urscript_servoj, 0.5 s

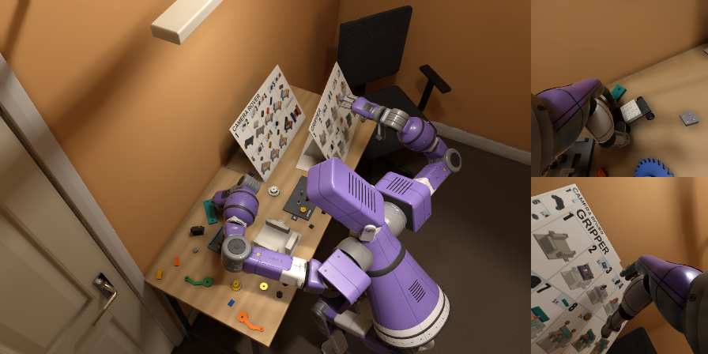R joints 16 76 60 131 65 -68 9, 479 -401 240, 57 -30 -77, 82 29 49, 96, tips 15 -12 123, 21 106 124, 4 106 125, -13 107 122. L joints 135 36 -102 94 59 -86 98, 632 175 15, 0 0 -100, -80 -60 0, 15, tips 17 -26 106, 17 -67 108, 6 -44 63, -10 -43 56. Torso joints 265. Base. Camera -132 691 1495, 41 -40 -82, -72 -70 -2
servoj([0.2848, 1.3350, 1.0390, 2.2894, 1.1260, -1.1953, 0.1623]) # right
rq_move(0) # right
set_thumb([0.015, -0.012, 0.123]) # right
set_index([0.021, 0.106, 0.124]) # right
set_middle([0.004, 0.106, 0.125]) # right
set_ring([-0.013, 0.107, 0.122]) # right
servoj([2.3479, 0.6203, -1.7824, 1.6491, 1.0315, -1.5095, 1.7149]) # left
rq_move(215) # left
set_thumb([0.017, -0.026, 0.106]) # left
set_index([0.017, -0.067, 0.108]) # left
set_middle([0.006, -0.044, 0.063]) # left
set_ring([-0.010, -0.043, 0.056]) # left
set_torso([0.265])
set_base([0.000, 0.000, 0.0000])

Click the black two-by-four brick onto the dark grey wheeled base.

servoj([2.3513, 0.6110, -1.7947, 1.6655, 1.0071, -1.5337, 1.7308]) # left
rq_move(255) # left
set_thumb([0.018, -0.037, 0.103]) # left
set_index([0.019, -0.056, 0.103]) # left
set_middle([0.006, -0.044, 0.062]) # left
set_base([0.000, 0.000, 0.0001])
